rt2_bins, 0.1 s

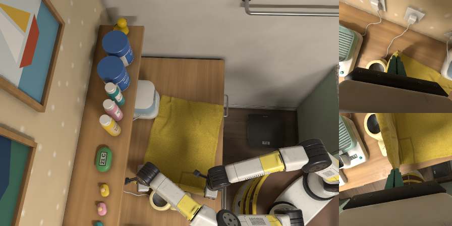R 426 342 1130, 1 18 -98, 61 -78 -14, 2. L 664 557 1126, 19 24 -95, 78 -62 0, 2. Camera 387 450 2526, 30 -15 -94, -64 -76 -8

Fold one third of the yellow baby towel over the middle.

0 130 125 124 129 129 128 255 130 126 122 128 128 131 255
